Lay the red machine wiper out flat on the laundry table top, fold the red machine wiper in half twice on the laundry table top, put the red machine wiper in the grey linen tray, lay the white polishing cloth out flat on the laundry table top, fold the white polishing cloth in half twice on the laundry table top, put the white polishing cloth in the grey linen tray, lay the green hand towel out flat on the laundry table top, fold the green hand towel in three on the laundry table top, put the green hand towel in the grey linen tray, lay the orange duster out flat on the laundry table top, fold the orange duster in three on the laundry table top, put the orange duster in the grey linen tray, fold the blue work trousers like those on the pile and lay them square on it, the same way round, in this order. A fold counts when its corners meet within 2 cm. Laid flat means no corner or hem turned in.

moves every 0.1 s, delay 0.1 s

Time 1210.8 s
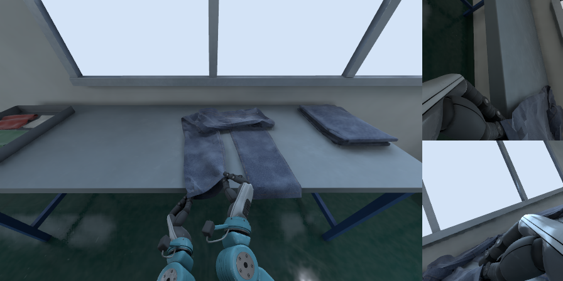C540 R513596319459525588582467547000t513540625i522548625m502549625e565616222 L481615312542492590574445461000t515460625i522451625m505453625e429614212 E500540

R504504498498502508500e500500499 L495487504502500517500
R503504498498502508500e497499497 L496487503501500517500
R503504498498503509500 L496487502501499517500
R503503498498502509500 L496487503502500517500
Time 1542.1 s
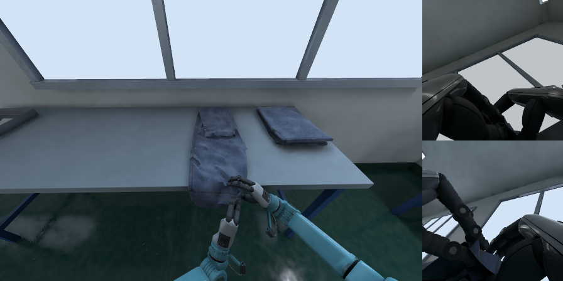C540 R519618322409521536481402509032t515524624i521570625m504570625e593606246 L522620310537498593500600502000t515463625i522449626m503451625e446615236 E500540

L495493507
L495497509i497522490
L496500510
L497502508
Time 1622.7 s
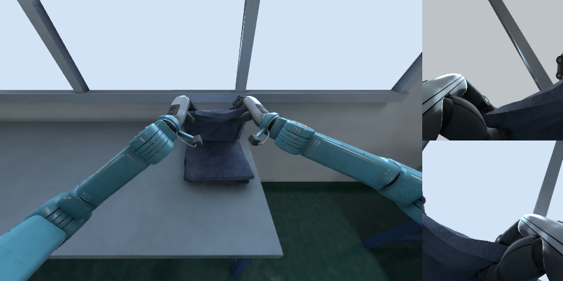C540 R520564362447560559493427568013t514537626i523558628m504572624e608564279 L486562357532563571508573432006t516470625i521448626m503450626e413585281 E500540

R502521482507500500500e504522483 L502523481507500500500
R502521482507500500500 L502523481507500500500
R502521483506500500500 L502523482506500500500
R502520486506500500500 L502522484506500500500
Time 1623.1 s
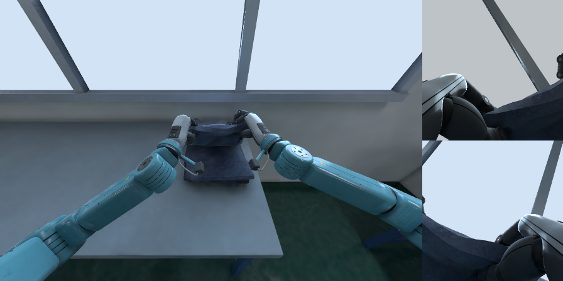C540 R521574353447554565493421560013t514537626i524558628m504572624e610576270 L486572349532555577507580440006t516469625i521448626m503450626e411595269 E500540

R502520489506500500500 L501521487506500500500
R501521490506500500500 L501521489506500501500e497511481
R501520490506500500500 L501521490506500501500e497510482
R501520489506500500500 L501522490506500500500e499511480
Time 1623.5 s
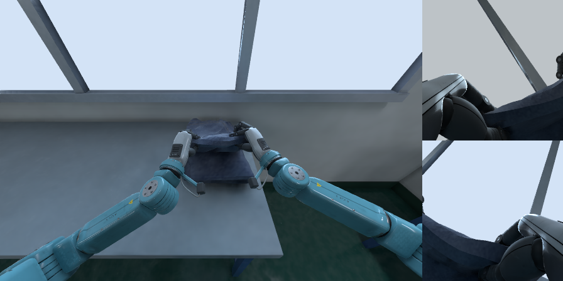C540 R521583349447548569494416554013t514537626i524558628m504572624e608586262 L487581344531549582506585447006t516469625i521448626m503450626e410601261 E500540

R501519490506500500500 L502522489505500500500
R501512494 L502514493
R500505498
hold
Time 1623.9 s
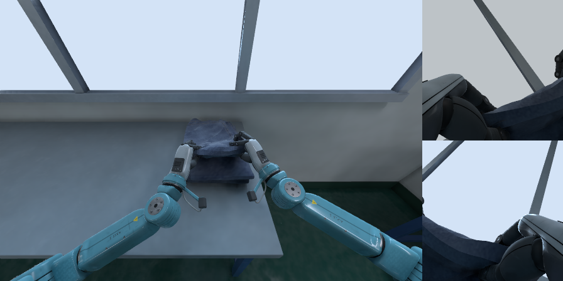C540 R521588347447545572494413549013t514537626i524558628m504572624e606593256 L488587341531545584506587451006t516469625i521448626m503450626e411604255 E500540

L500500500
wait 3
R500499499
hold
hold
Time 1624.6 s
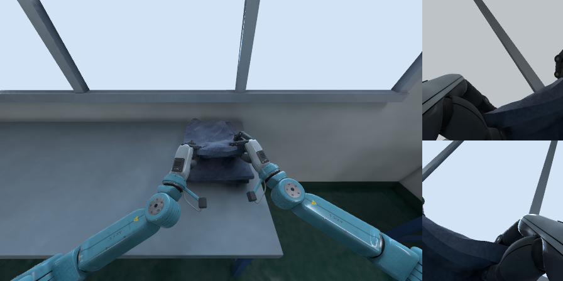C540 R521588346447545572494413549013t513537626i524558628m504572624e606593256 L488587341531545584506587451006t516469625i521448626m503450626e411604255 E500540

hold
R501506496502500499500 L500507497502501500500
R501512492 L500514493503501500500
R501516489503501500500e495512484 L500517490502501500500
R501515490e495511484 L500515491502501500500
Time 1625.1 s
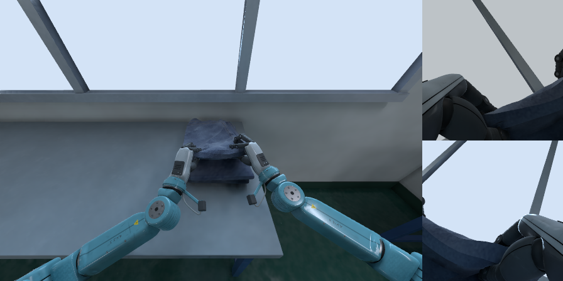C540 R521590345447544572493413548013t513537626i524558628m504572624e605595253 L487590340532544584506588452006t516469625i521448626m503450626e411605253 E500540

R501514492502500500500e495510486 L500514493502501500500
R500512494e496507490 L500512495
R500511495501501500500 L500511496501500500500
R500510496 L500511496501500500500
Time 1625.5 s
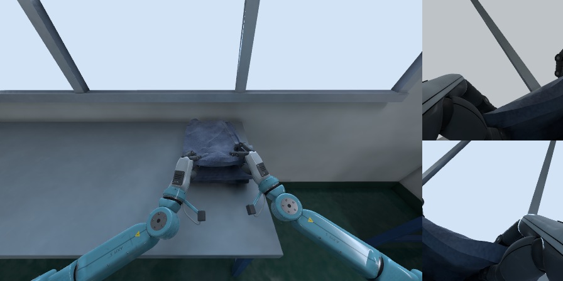C540 R522596341447542574494411546013t513537626i524558628m504572624e603599248 L488595337533542585506589454006t516469625i521448626m503449626e410606249 E500540

R500510496501500500500 L500511496
R500509496 L500509497501501500500
L499506498
R499502499
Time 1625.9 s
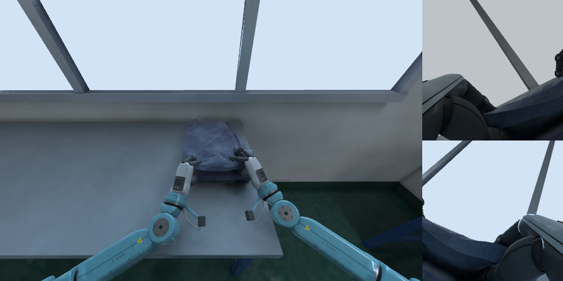C540 R522600339448541575495411545012t513537625i524558628m504572624e602601245 L488600335533540585505589455006t516469625i521448626m503449626e410607246 E500540

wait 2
L500500500
hold
R500499502t505531487i495473489m500499500 L500500501t502468488i498520491m501508495
R501497504t504516493i497489496m500497500 L500499501t500481493i499508496m501499497
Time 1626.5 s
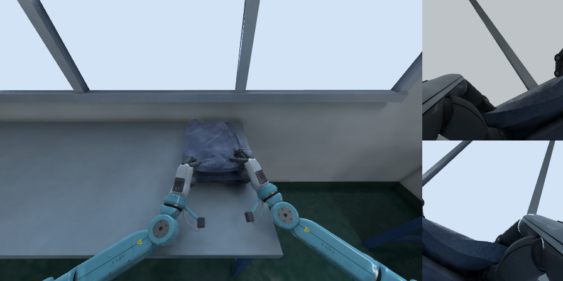C540 R521601339448541575495411545012t513537625i524558628m504572624e602601244 L487600335534540585505589456006t516469625i521448626m503449626e410607246 E500540

R501496504t502500498i498499497m500492501 L500498502t499491498i500499499m501495499
R501496504t502489499i498510499m500497502 L500496502t499502499i500489500m501489500
R500497503t502495499i498506498m500493501 L500496502t499497499i500495498m500495500
R500496501t502492499i499507497m499500500 L499495501t499503499i500493498m500491500
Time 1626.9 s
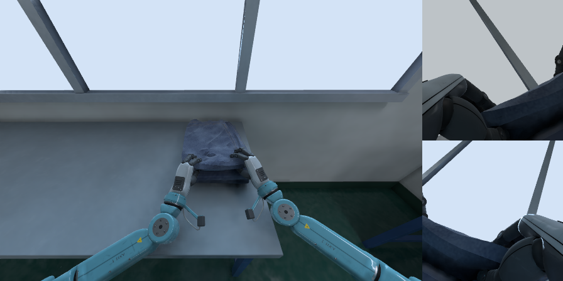C540 R522599341448541575495411545022t515529625i521565626m504566626e602600246 L488599336534540585505589456015t516469625i521438626m504439625e410607247 E500540

R501495497i500502498 L498495499t499500499i500497498m500497500
R502495492t501490500i500507500m500509500 L496495494t499507500i500491499m500493500
R504497488t500494500i500504501m500505500 L496497490t499505500i500496500m500496500
R505498485t500490500i500508501m500509500 L496498488t499510500i500492501m500492500e493498494
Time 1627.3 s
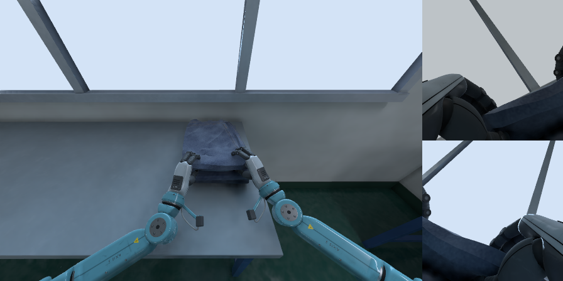C540 R522597338448541575494411545034t516521624i521570625m504570625e603600245 L486597334534540585505589456025t515473624i521432624m504433625e409607246 E500540

R505499484i500505500m500505500 L496498487t500506499i500497501m500496500e493498494
R506500485t500489499i500509500m500509500 L496499487t500511499i500493501m500492500e493499493
R506500485t500495499i500504500m500504500 L496500487t501506499i500497500m500496500e494499492
R506499485t500494500i500508500m500507500 L496500488t501510500i500492500m500492500
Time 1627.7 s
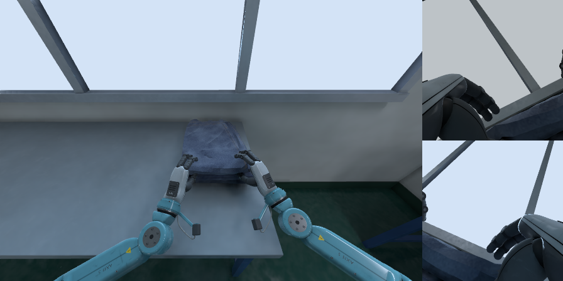C540 R525597331448541575494411545055t516510623i521580625m504580625e608598239 L485597328534540585505589456045t514485623i521425625m504425625e405606242 E500540

R505498484t499495501m500506500 L496499487t501508501i500490500m500490500
R505498482t499498501 L496498484t500505501
R505497481t500501501 L495497482
R506498481t500502500 L495498482
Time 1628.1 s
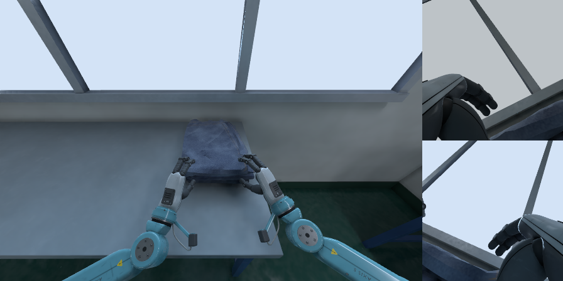C540 R527596325448541575495411545064t515506624i521585625m504585625e611596235 L483596323534540585505589456062t515492624i521416625m504415625e403605239 E500540

R505498485 L496498487
L498499494
hold
hold
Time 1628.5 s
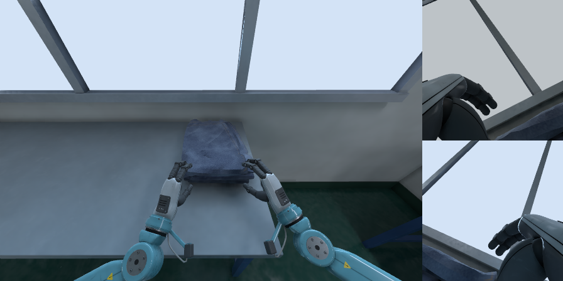C540 R529595320448541575495411545062t515508624i521585625m504586625e614593231 L482595318534540585505589456062t515492624i521415625m504415625e401605235 E500540

hold
R500500499
R500498501500501500500t500501500i500499500 L500499501t500497500i500502500m500502500
R501489506498501499500t500505500i500497500m500498500 L500490505499500501500t500494500m500501500
R501478511496501497500t500502500i500498500 L501480509497501502500t500496500m500502500e497495516
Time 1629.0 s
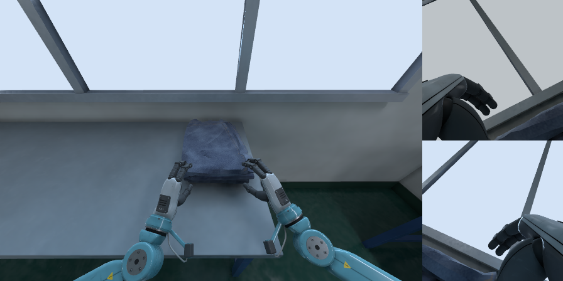C540 R529595320448541575495411545062t515508624i521585625m504586625e614594231 L482595319533541585505589455060t515490624i521416625m504416625e401605235 E500540

R501473512495501496500t500503500i500498500 L501474511497502503500t500497500i500502500
R501474512494501496500t500507500i500495500m500497500 L500474512497503504500t500491499i500506499m500504499
R501480516491502494500t500501500i500499500m500499500 L499476515494505505500t500497500i500505500m500505500
R502485521487503492500t500505500i500496500m500497500 L499478517492507507500t500496500i500505500m500505500
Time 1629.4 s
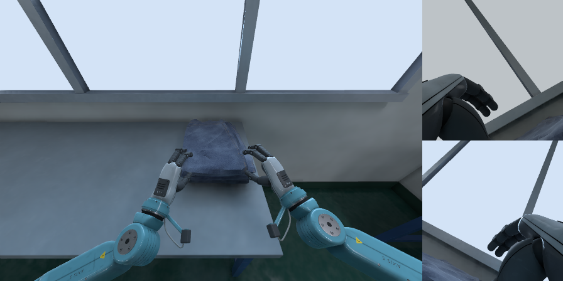C540 R530584327453552572490416554052t515514624i521580625m504582625e618586244 L482584324535548581498586450047t515482624i521421625m504420625e398601246 E500540

R502488523485503490500t500499500i500501500 L500480519491508509500i500504500m500504500
R503489522484503489500i500499500 L500481518491508509500t500497500i500502500m500501500
R503492519484503489500t500499500m500499500 L500485513491508508500t501488498i500507499m500503499
R502495517484502490500e495475533 L500489508490507508500t500498500i500503500m500504500
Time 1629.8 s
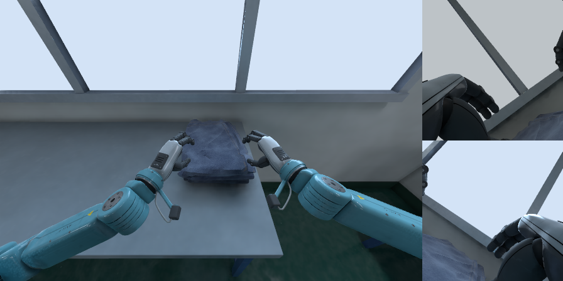C540 R531580335464570562482430569051t515514624i521580625m504580626e619577256 L482577331536560571483579442042t515481624i521425625m504423625e394592258 E500540

R501497517484502490500m500499500e492477532 L500491505490507509500
R501498518484503490500e488480531 L500491505490508509500t500499500i500501500m500500501
R501498518484503490500t500504500i500497500m500498500e485482530 L500491506490508509500t500500501i500501500m500501500
R502497518485503490500t500502500i500498500e483482529 L501491506491508508500t500499500
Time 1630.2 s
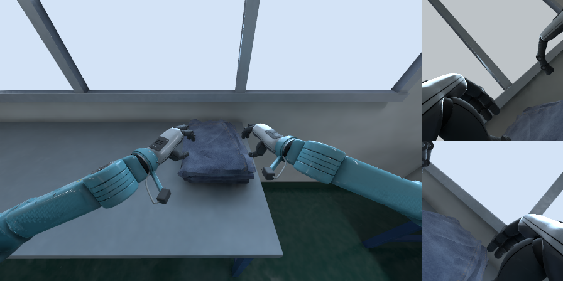C540 R532580342478587545476451584050t515514624i521579625m504580626e616568270 L482574333534574558467567434035t515477624i521428625m504426625e390579268 E500540

R502497518485503490500t500503500i500498500e481482528 L501492505491508508500t500492498i500505499m500504499
R501497517486503490500t499500500i500501500 L500492505491507508500t500499500i500501500m500504500
R500498510491502494500t500499500 L500494503494505505500t500495499i500502500m500501500
R500499504t500499500 Lt500504501i500499501m500500501
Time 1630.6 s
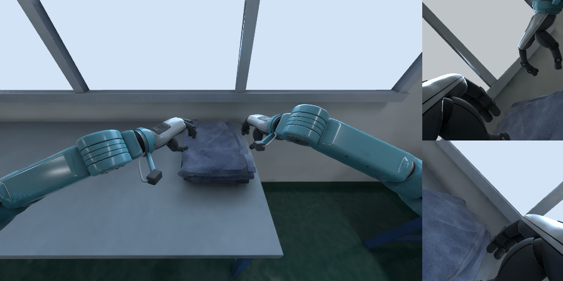C540 R533579348492596526474473593046t515517624i521578625m504578626e608560281 L482570334530584545453554431028t515473624i521431625m504430625e389567275 E500540

Lm500500501
R500499500500500500500 Lm500501500
hold
hold
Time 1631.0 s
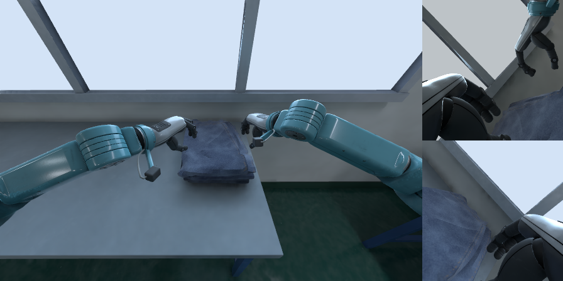C540 R533579348493597525475474593047t515516624i521578625m504578626e607559283 L482570334530585544452553431031t515476624i521430625m504430625e389566276 E500540

B500498501
B499490503
Ri500499500 B498480507
B496469510
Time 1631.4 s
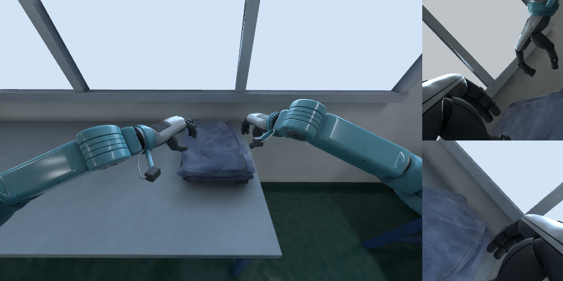C540 R534579348493597525475474593047t515516624i521578625m504578626e606559282 L482570334531584544452553431031t515476624i521430625m504430625e388566276 E500540

B495459513
B495450516
B495444519
B495439520
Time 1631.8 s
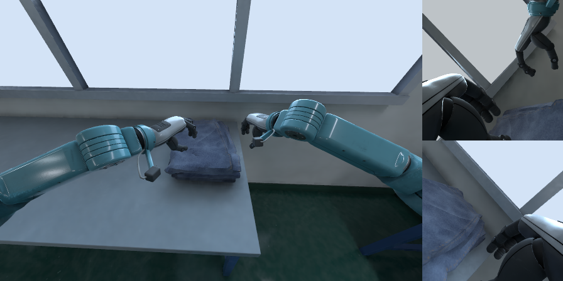C540 R533579348493597525475474593047t515516624i521577625m504578626e604559282 L482570334531584544452553431031t515476624i521430625m504430625e386566277 E500540

B494436521
B494435521
B494435521
B494437521
